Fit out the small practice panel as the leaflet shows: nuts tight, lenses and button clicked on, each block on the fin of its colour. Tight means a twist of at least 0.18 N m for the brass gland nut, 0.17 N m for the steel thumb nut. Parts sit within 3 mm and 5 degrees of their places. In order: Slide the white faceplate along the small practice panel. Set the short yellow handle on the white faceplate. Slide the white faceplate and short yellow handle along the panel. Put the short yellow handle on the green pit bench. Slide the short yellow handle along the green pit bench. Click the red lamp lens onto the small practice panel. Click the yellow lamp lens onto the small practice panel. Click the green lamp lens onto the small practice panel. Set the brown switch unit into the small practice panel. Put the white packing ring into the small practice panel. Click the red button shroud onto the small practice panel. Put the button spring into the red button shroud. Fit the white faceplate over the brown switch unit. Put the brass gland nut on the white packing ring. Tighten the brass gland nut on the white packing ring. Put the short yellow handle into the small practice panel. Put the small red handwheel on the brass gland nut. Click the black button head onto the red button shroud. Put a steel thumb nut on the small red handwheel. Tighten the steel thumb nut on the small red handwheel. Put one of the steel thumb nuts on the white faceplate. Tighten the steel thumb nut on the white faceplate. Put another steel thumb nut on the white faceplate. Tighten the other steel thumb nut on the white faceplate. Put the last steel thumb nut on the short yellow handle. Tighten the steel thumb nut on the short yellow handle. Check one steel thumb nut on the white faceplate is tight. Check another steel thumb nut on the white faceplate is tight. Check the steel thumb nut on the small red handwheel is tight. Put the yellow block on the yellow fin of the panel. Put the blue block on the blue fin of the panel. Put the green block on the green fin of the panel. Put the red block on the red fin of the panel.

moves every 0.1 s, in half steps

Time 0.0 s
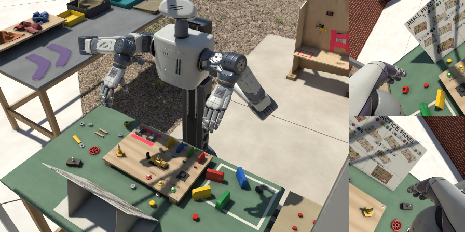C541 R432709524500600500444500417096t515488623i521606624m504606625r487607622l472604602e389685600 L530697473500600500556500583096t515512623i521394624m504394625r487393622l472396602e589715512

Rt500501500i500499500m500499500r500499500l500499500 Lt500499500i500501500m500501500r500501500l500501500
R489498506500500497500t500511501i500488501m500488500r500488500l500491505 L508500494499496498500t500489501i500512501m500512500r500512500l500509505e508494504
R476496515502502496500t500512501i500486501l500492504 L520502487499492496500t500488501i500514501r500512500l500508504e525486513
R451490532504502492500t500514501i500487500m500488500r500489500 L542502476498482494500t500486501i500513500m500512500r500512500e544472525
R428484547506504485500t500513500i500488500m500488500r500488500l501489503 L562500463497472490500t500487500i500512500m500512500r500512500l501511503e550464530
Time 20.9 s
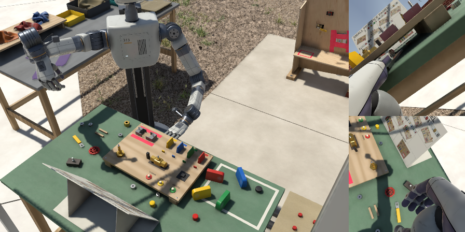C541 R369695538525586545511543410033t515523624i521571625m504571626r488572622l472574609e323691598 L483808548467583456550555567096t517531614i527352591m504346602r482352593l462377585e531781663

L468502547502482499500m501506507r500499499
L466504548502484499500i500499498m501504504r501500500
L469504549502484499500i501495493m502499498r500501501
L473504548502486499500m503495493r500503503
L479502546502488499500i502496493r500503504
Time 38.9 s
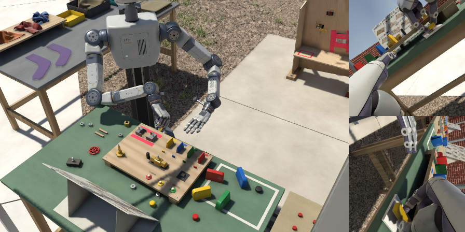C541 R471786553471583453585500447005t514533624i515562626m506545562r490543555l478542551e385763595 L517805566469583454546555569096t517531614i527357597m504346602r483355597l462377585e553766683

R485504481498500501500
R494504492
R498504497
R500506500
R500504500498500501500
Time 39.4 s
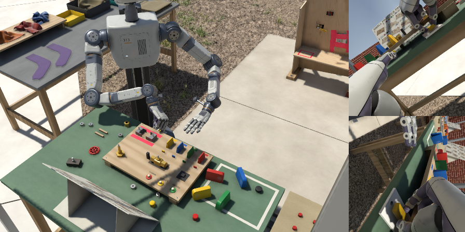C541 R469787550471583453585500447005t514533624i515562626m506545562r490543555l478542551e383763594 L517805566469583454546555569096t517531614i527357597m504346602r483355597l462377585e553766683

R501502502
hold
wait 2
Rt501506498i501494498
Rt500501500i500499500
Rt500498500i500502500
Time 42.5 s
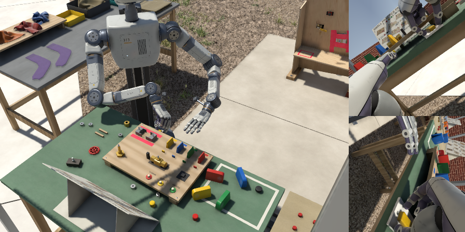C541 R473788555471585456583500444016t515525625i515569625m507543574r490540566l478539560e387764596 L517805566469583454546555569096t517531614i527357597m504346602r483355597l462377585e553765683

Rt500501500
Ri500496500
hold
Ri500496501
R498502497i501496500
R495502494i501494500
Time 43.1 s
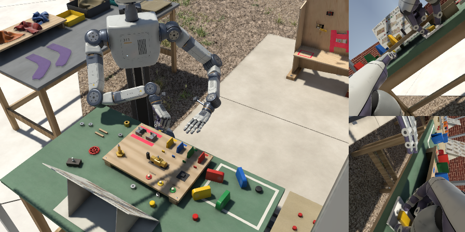C541 R472788555471585456583499444014t515525625i515565626m507543574r490540566l478539560e386764595 L517805566469583454546555569096t517531614i527357597m504346602r483355597l462377585e553765683

R492504486i501493500
R488504481
R486504478501502502500i501494500
R487504480i501493500
R491504484i501493500
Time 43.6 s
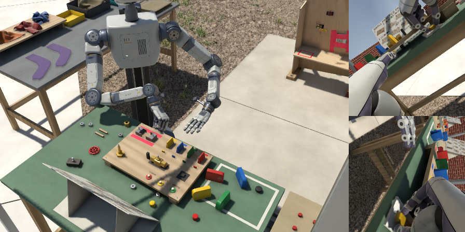C541 R470787551470585456583500444010t515525625i516556626m507543574r490540566l478539560e384763595 L517805566469583454546555569096t517531614i527357597m504346602r483355597l462377585e553765683

R492504489t500504499i500497498
Rt501510498i501494497m500500499r500500499l500500499
Rt501514497i502491496m500500497r500500497l501500497
Rt501514497i502489496
Ri502488496m500500497r500500497l501501497
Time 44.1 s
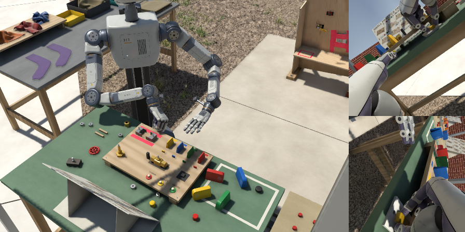C541 R469788550470585456582500443008t515527624i516555625m507544571r490540563l479539557e384763594 L517805566469583454546555569096t517531614i527357597m504346602r483355597l462377585e553765683

Rm500500497r500500497l501501497
R500504500m500500497
R502504503m500500497r500500497l500500498
R504504509
R509504516m500500497r500501497l500500498
R512504519
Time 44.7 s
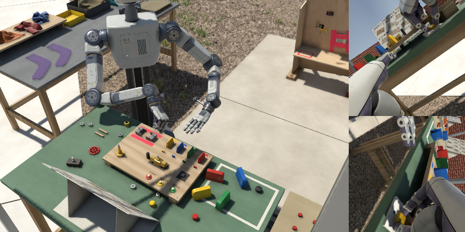C541 R470788552470585456582500443008t515526624i516555626m507544566r490541558l479540553e384763595 L517805566469583454546555569096t517531614i527357597m504346602r483355597l462377585e553765683

R513504518m500500497r500501498l500501498
R511504514
R508506511m500501498r499501499
R505504506
R502502503r499501499l500501499
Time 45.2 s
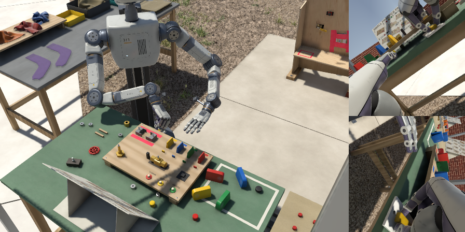C541 R472788554470585456582500443008t515526624i516555626m507545563r490542557l478541552e386764595 L517805566469583454546555569096t517531614i527357597m504346602r483355597l462377585e553765683

R501500502
R501498502
R500498500
R499498496t501509498i501492497r500501500
R494498489t501506499i501495498m500500501l501500501
R491498484m500500502r500500502l501499502
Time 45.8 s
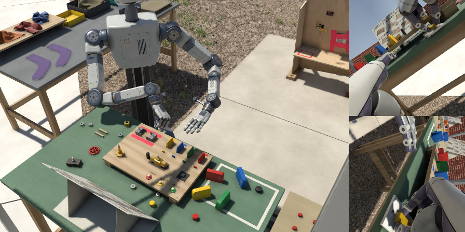C541 R471787553470585456582500443009t515526624i516555626m507545563r490543556l478542551e386764595 L517805566469583454546555569096t517531614i527357597m504346602r483355597l462377585e553765683

R488500484m500499503
R488500484r500499502l500499502
R490502487
R494502492
R496502495
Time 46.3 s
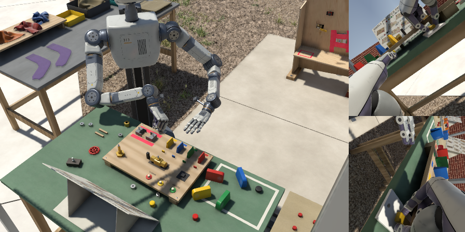C541 R469788550470585457582500443008t515526625i516555626m507544566r490542559l478540553e384763595 L517805566469583454546555569096t517531614i527357597m504346602r483355597l462377585e553765683

R499502498
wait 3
Rt500505499i500496499m500500501
R501504502t500502500i500499500m500500501
Rt500499500i500501500m500500499
Rt500497500i500503500m500500499
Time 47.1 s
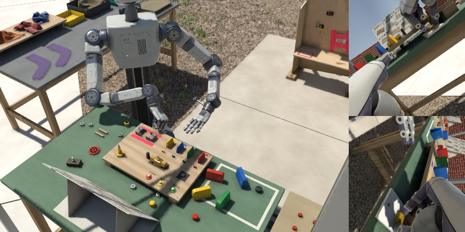C541 R469788550470585456582500443010t515525625i516556626m507544567r490542559l478540554e384763595 L517805566469583454546555569096t517531614i527357597m504346602r483355597l462377585e553765683

Rt500495500i499505500
Rt500493499i499514499m500499503r500499503l500499502
Ri499516499m500500505r500499505l501498503
Rt500501500i499515499l501498503
R501500502t500506501i499509500m499501504r500499503l501499502
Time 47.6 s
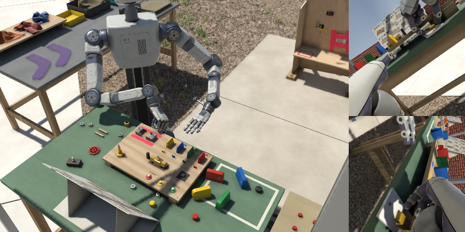C541 R469788550470585456582500443024t515519624i515571624m507544570r490541563l479539556e384763595 L517805566469583454546555569096t517531614i527357597m504346602r483355597l462377585e553765683

R506494511t500506500i500505500m499500504r500500502l501500502
R513482523t500504500i500498501r500500502
R515460534i500494501
R510438540l500501501 L498500501
R492422536i500495500 L486502508
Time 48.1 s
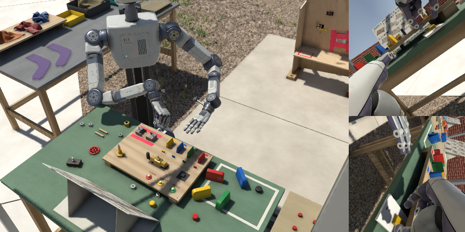C541 R472781556470585456582500443017t515525624i515571625m506543574r490540565l479539559e387763594 L517805566469583454546555569096t517531614i527357597m504346602r483355597l462377585e553765683

R473418528e496476478 L469502516498500501500
R460416520e486472475 L445504530
R456418518i500499500e483468475 L426502538498498501500
R453426511e474456469 L414502545498496501500e511482524
R452436503e463442461 L411502545
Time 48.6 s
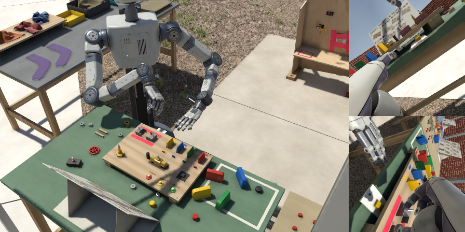C541 R463761562471585456583500444016t515525625i515569625m506543574r490540566l479539559e384755589 L503805573469583453545556569096t517531614i527357597m504346602r483355597l462377585e554764688

R459454499e463446465 L414502543497498502500e498502517
R472470499e473462478 L424500535
R486486501e487482490 L442500526
L465500517498500501500
L484502509
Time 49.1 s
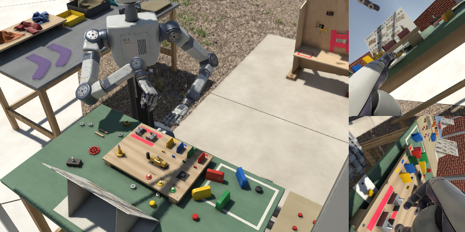C541 R456754562470585456583500443016t515525625i515569625m506543574r490540566l479539559e378747583 L487805581468581451544558569096t517531614i527357597m504346602r483355597l462377585e548769694

hold
hold
hold
R500500500 L500500500
L499502496
L496504488498500501500
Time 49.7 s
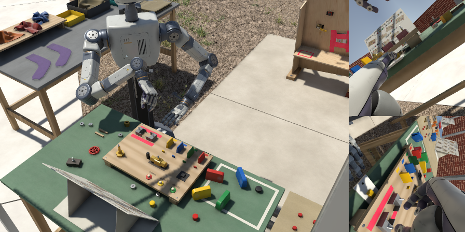C541 R457754562470585456582500443016t515525625i515569625m506543574r490540566l479539559e378747583 L486806581468581451543559568096t517531614i527357597m504346602r483355597l462377585e547769694

L490510477495500504500
L483512468492502506500
L481514462
L481508459
L479502466
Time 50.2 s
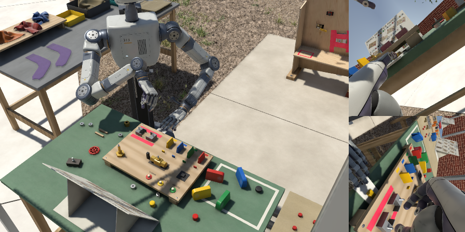C541 R457754561470585456582500443016t515525625i515569625m506543574r490540566l479539559e378747583 L482808573465578448542562566096t517531614i527357597m504346602r483355597l462377585e548770684

L483498475
L492498489503500498500
L500500503513500490500
L506500508516500488500
L506502505
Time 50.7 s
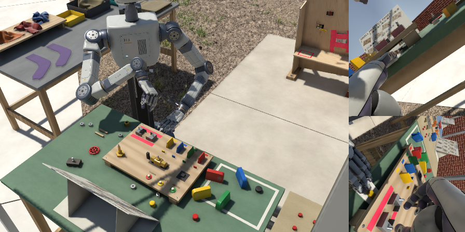C541 R457754561470585456582500443016t515525625i515569625m506543574r490540566l479539559e378747583 L481808571469583453545556569096t517531614i527356596m504346601r483355596l462377585e539777685

L502504499i499501502
L497506492i499503504m500501501r499501502
L492504486i499505506m500502502r499503504
L486504478i499505506m500502503r499504505
L481506472i499505507m500502504r500505505
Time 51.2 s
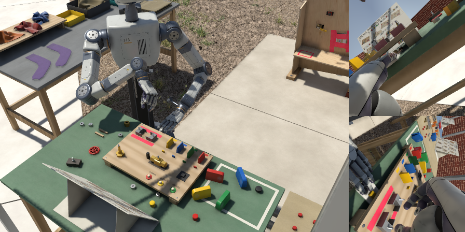C541 R457754562470585456582500443016t515525625i515569625m506543574r490540566l479539559e378747583 L480808569469583454545556570096t517531614i526357597m504347602r482355598l462377585e538778683

L477508467i500505506m500503504
L477508467504502499500i500505505m500502502r501503503
L479510469i502497496m500496494r501501502
L483512475i502495494m501494493r502499499
L485512481i502495494r502497497
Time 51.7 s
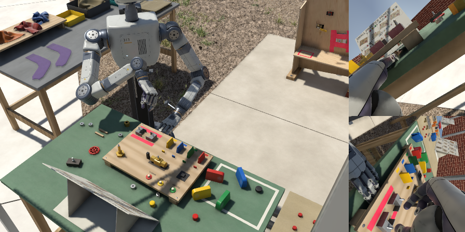C541 R457754562470585456582500443016t515525625i515569625m506543574r490540566l479539559e378747583 L475808562469583454545556569096t517531614i527356596m505346602r483355598l462377585e533781675

L493506488i502496494m500495493r501495493
L496506495i500498496m500497495r499495493
L496502495497500502500i499500499m499499499r497496493
L492500493486502508500i498497496r496496493
L497500492484500509500i498495493r499500499
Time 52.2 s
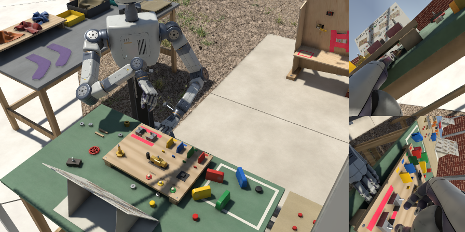C541 R457754562470585456582500443016t515525625i515569625m506543574r490540566l479539559e378747583 L473808560467581452545559567096t517531614i527354594m504343598r481351592l462377585e533781674

L506500501i499496493m500501501r500501501
L506498508497500502500i500502502m500502502r501501501
L507498512498500501500i501503504m500503503
L504500509
hold
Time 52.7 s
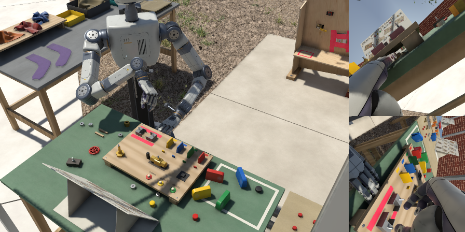C541 R457754562470585456582500443016t515525624i515569625m506543574r490540566l479539559e378747583 L474808561465578448543563565096t517531614i526356596m504346601r482355597l462377585e537779675

hold
hold
L504498505510500493500
L507498510517500489500
L507500510516500491500
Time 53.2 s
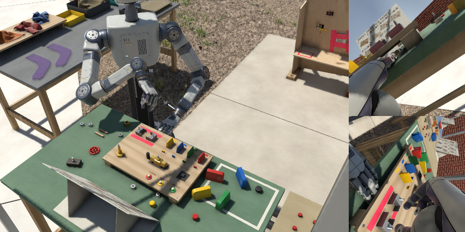C541 R457754562470585456582500443016t515525625i515569625m506543574r490540566l479539559e378747583 L475808562468583454545556569096t517531614i527356596m504347602r482354597l462377585e534781676

Li501497495r500496495
L498504497i501495493r500495493
L493504488m500501501r500495493
L487502480i501496493m501502503r500499499
L482500473i500501501m501503505r500502503
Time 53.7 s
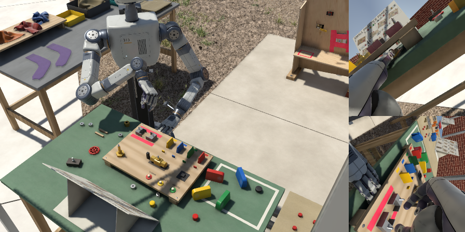C541 R457754562470585456582500443016t515525625i515569625m506543574r490540566l479539559e378747583 L474808560469584455546555570096t517531614i528351590m505345600r482350591l462377585e532782674

L479500473i500503504m501505506r500504505
L481500472m500506507r500503504
L481502472i500499499m499506506r500503503
L480504470i500495493m499504504
L480504470m498501500
